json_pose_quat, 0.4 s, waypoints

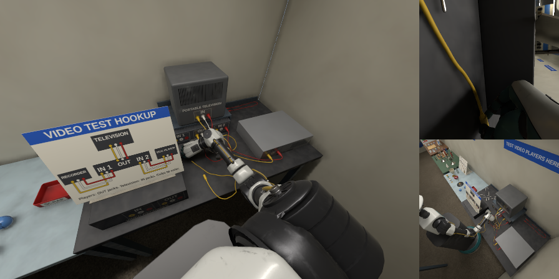R 547 -261 17, 69 14 -71, -11 99 9, 1, tips 15 36 123, 16 59 125, 6 44 65, -10 42 58, -21 41 53. Base. Head -38 45. Camera 67 -55 669, 53 -43 -73, -62 -79 1
{"arm": {"position": [0.547, -0.261, 0.017], "rotation": [0.374, -0.033, 0.925, 0.062], "gripper": 0.001, "thumb": [0.015, 0.036, 0.123], "index": [0.016, 0.059, 0.125], "middle": [0.006, 0.044, 0.065], "ring": [-0.010, 0.042, 0.058], "little": [-0.021, 0.041, 0.053]}, "base": [0.000, 0.000, 0.000], "head": [-0.667, 0.790]}

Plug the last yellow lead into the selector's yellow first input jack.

{"arm": {"position": [0.564, -0.271, 0.020], "rotation": [0.369, 0.030, 0.926, 0.070], "gripper": 0.000, "thumb": [0.015, 0.038, 0.123], "index": [0.016, 0.056, 0.124], "ring": [-0.010, 0.043, 0.058], "little": [-0.021, 0.041, 0.054]}}
